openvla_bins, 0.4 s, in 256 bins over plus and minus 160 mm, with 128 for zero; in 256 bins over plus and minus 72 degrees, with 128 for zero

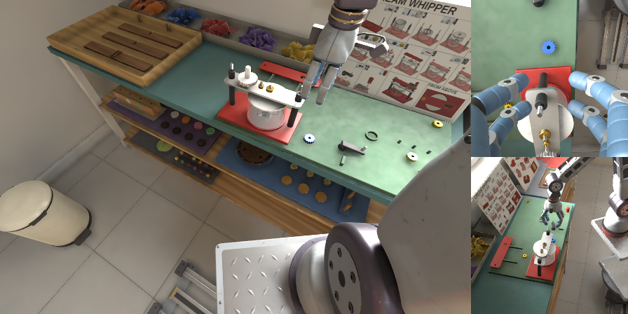R 199 -165 517, 0 56 83, -52 71 -48, 43, tips 18 -30 147, 18 30 147, -18 30 147, -18 -30 147. Head -5 56. Camera 534, 0 -55 -83

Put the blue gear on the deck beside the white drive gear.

136 171 185 128 128 128 88 128 128 128 128 128 128 128 128 128 128 128 128 128 128
